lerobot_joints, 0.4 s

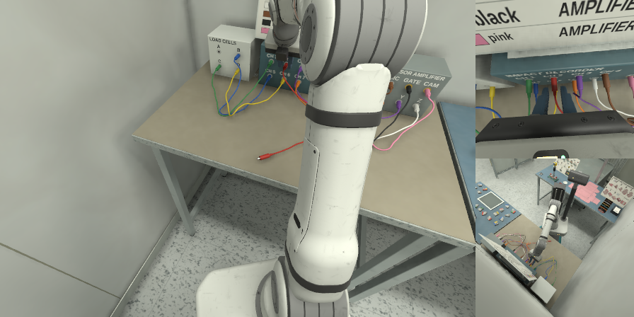R joints 9 20 88 -17 45 32, 686 -144 117, 44 -27 -86, -52 -85 0, 22. Torso joints 307. Base. Head -10 49. Camera 1 137 475, 64 -11 -76, -17 -98 0
{"j1.pos": 9.0, "j2.pos": 19.5, "j3.pos": 87.6, "j4.pos": -16.5, "j5.pos": 44.8, "j6.pos": 31.5, "grip.pos": 20, "t1.pos": 307.3, "forward.pos": 0.0, "left.pos": 0.0, "turn_left.pos": 0.0, "pan.pos": -10.0, "tilt.pos": 49.2}

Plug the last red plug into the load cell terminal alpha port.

{"j1.pos": 10.5, "j2.pos": 10.6, "j3.pos": 97.6, "j4.pos": -5.5, "j5.pos": 41.0, "j6.pos": 9.9, "grip.pos": 20, "t1.pos": 307.2, "forward.pos": -0.1, "left.pos": 0.0, "turn_left.pos": 0.0, "pan.pos": -10.0, "tilt.pos": 49.2}
